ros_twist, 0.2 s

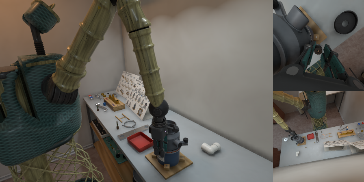R 370 -589 145, 6 2 -100, -93 -36 -6, 27. Base. Camera -88 -1032 667, 57 75 -32, 78 -62 -7

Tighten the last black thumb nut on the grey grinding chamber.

twist: {linear: {x: 0.008, y: -0.043, z: 0.004}, angular: {x: 0.00, y: 0.00, z: 0.00}}
gripper: {position: 0.027}
cmd_vel: {linear: {x: 0.000, y: 0.000}, angular: {z: 0.01}}
